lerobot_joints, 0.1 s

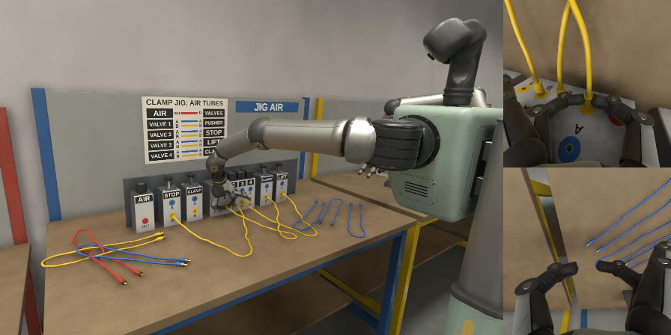R joints 136 61 -137 117 -74 12 50, 471 -368 185, 9 -1 -100, 0 100 -1, 24, tips 0 -22 129, 23 100 132, 0 20 130, -23 99 132. L joints 91 24 -130 41 -39 42 35, 744 283 39, 17 -34 -93, 7 94 -33, 6, tips 0 14 128, 23 -104 128, 0 -10 130, -23 -104 128. Torso joints 762. Base. Camera -298 869 527, 80 -54 -25, -55 -83 4
{"right_j1.pos": 136.3, "right_j2.pos": 61.2, "right_j3.pos": -136.8, "right_j4.pos": 117.2, "right_j5.pos": -73.5, "right_j6.pos": 12.0, "right_j7.pos": 49.8, "right_grip.pos": 19, "right_thumb_x.pos": 0.0, "right_thumb_y.pos": -21.8, "right_thumb_z.pos": 128.7, "right_index_x.pos": 23.0, "right_index_y.pos": 99.7, "right_index_z.pos": 131.8, "right_middle_x.pos": 0.0, "right_middle_y.pos": 20.3, "right_middle_z.pos": 130.5, "right_ring_x.pos": -23.0, "right_ring_y.pos": 99.4, "right_ring_z.pos": 132.0, "left_j1.pos": 91.3, "left_j2.pos": 24.4, "left_j3.pos": -130.3, "left_j4.pos": 40.8, "left_j5.pos": -39.4, "left_j6.pos": 42.2, "left_j7.pos": 35.0, "left_grip.pos": 5, "left_thumb_x.pos": 0.0, "left_thumb_y.pos": 14.1, "left_thumb_z.pos": 127.8, "left_index_x.pos": 23.0, "left_index_y.pos": -103.7, "left_index_z.pos": 127.9, "left_middle_x.pos": 0.0, "left_middle_y.pos": -9.7, "left_middle_z.pos": 130.1, "left_ring_x.pos": -23.0, "left_ring_y.pos": -103.8, "left_ring_z.pos": 128.0, "t1.pos": 762.0, "forward.pos": 0.0, "left.pos": 0.0, "turn_left.pos": 0.0}

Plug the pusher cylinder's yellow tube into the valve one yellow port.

{"right_j1.pos": 136.1, "right_j2.pos": 61.0, "right_j3.pos": -136.8, "right_j4.pos": 117.0, "right_j5.pos": -73.4, "right_j6.pos": 12.1, "right_j7.pos": 49.7, "right_grip.pos": 19, "right_thumb_x.pos": 0.0, "right_thumb_y.pos": -22.0, "right_thumb_z.pos": 128.5, "right_index_x.pos": 23.0, "right_index_y.pos": 103.2, "right_index_z.pos": 128.4, "right_middle_x.pos": 0.0, "right_middle_y.pos": 20.2, "right_middle_z.pos": 130.6, "right_ring_x.pos": -23.0, "right_ring_y.pos": 102.9, "right_ring_z.pos": 127.9, "left_j1.pos": 90.7, "left_j2.pos": 22.8, "left_j3.pos": -131.0, "left_j4.pos": 37.7, "left_j5.pos": -39.4, "left_j6.pos": 43.8, "left_j7.pos": 36.0, "left_grip.pos": 0, "left_thumb_x.pos": 0.0, "left_thumb_y.pos": -3.3, "left_thumb_z.pos": 115.2, "left_index_x.pos": 23.0, "left_index_y.pos": -103.5, "left_index_z.pos": 128.1, "left_middle_x.pos": 0.0, "left_middle_y.pos": 18.7, "left_middle_z.pos": 107.6, "left_ring_x.pos": -23.0, "left_ring_y.pos": -108.8, "left_ring_z.pos": 123.0, "t1.pos": 762.0, "forward.pos": 0.0, "left.pos": 0.0, "turn_left.pos": 0.0}
